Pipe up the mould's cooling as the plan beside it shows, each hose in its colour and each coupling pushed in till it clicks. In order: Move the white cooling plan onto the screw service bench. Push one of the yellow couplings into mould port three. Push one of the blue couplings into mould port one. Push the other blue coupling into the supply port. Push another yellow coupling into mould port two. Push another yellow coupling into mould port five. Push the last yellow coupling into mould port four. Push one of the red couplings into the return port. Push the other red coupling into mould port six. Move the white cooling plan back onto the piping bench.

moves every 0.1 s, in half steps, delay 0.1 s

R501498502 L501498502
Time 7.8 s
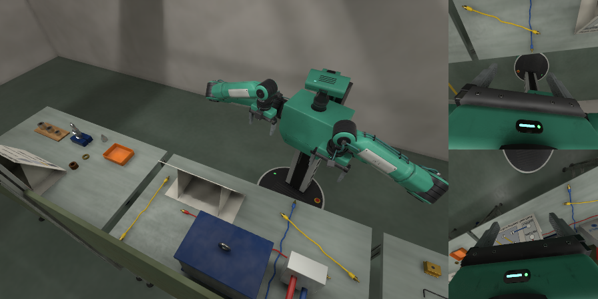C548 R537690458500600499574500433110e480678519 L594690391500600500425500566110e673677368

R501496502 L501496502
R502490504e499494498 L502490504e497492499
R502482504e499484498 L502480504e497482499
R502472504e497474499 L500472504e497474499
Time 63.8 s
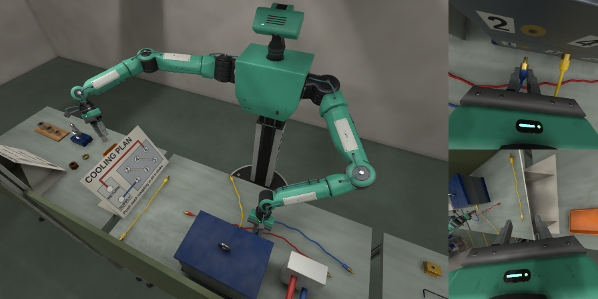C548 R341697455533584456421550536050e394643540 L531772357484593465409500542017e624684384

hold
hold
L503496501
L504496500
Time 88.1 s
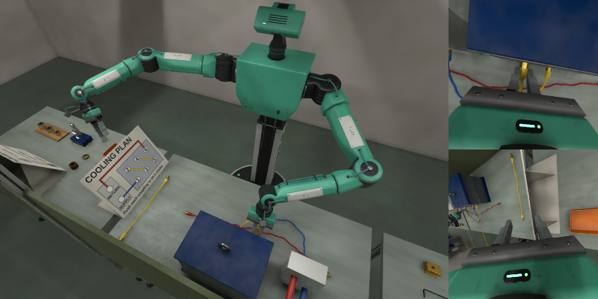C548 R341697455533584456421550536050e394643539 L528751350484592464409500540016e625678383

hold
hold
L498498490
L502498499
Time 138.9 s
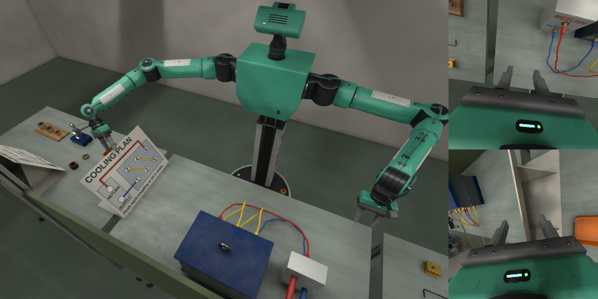C548 R346721448533584456422550536051e394656536 L625711347490597476409500542045e694650428

R520538482
R516526486
R508512494
R504502500
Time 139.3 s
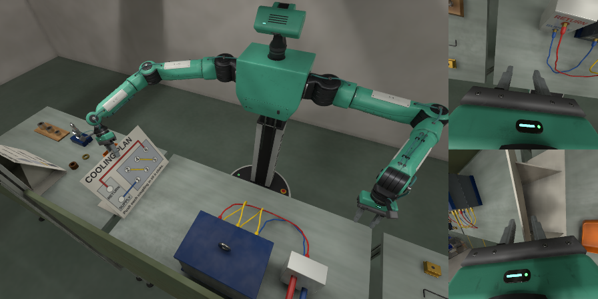C548 R349727444534584457422550536035e394658534 L625711347490597476409500542045e694650428

hold
R501498502500500500465
hold
hold
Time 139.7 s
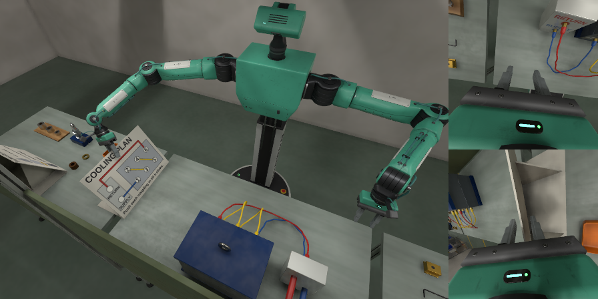C548 R349728444534584456422550536009e394658534 L625711347490597476409500542045e694650428

hold
hold
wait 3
R502496505
hold
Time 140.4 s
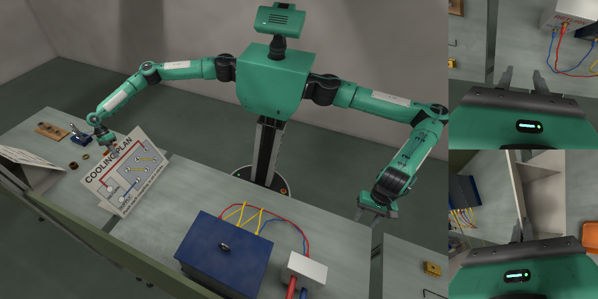C548 R349728444533584456421550536003e394658534 L625711347490597476409500542045e694650428

hold
hold
R507476501
R518456501
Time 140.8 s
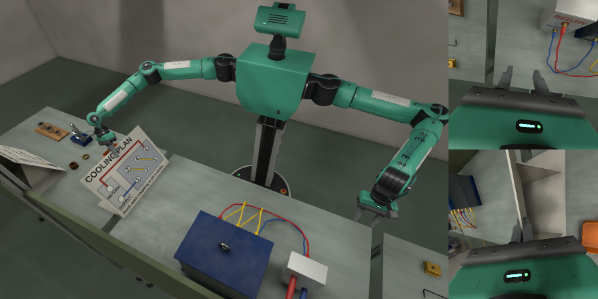C548 R349727445533584457421550536003e394657535 L625711347490597476409500542045e694650428

R544450500
R573458497497498499500
R593474491499482498500
R597488486499464498500e498490495
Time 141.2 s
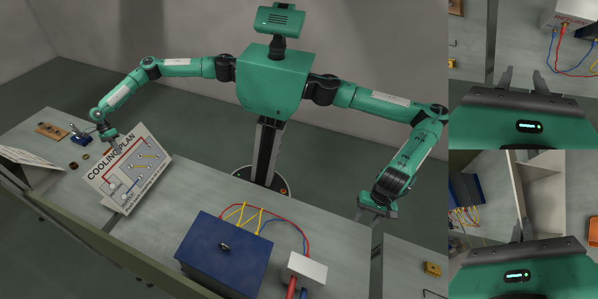C548 R360719444533584457421550535003e394654543 L625711347490597476409500542045e694650428

R589496479499454498500e497498469
R578496478499450498500e495506456
R577498480499446498500e496504453
R577496480498446496500e497504446
